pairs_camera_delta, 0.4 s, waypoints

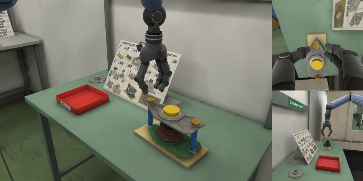R 63 -12 857, 1 90 43, 80 -27 54, 45, tips 0 -34 176, 15 33 178, -15 33 178. Base. Camera 562, 0 -90 -44

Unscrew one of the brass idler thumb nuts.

position x=-8 y=+42 z=+15 rotation rx=+0.0 ry=+0.4 rz=+0.3 grip=+1 thumb thumb_x=+0 thumb_y=+0 thumb_z=+0 index index_x=+0 index_y=+1 index_z=+0 middle middle_x=+0 middle_y=+1 middle_z=+0 | base forward=+0 left=+0 turn_left=+0.0
